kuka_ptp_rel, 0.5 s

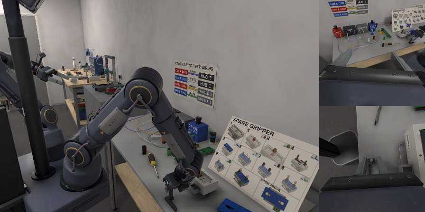R joints 63 28 9 109 15 48 42, 308 -400 919, 18 52 -84, 95 -32 0, 28. L joints 25 -31 -29 113 38 86 77, 250 340 1284, 69 -58 -43, -66 -75 -5, 110. Torso joints 591. Base. Camera -253 -835 1497, 71 63 -30, 67 -75 0

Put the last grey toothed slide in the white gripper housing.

R: PTP_REL {A1 -0.54, A2 0.04, A3 -0.27, A4 -0.08, A5 -0.41, A6 -0.02, A7 0.78}
R: GRIP(0.1)
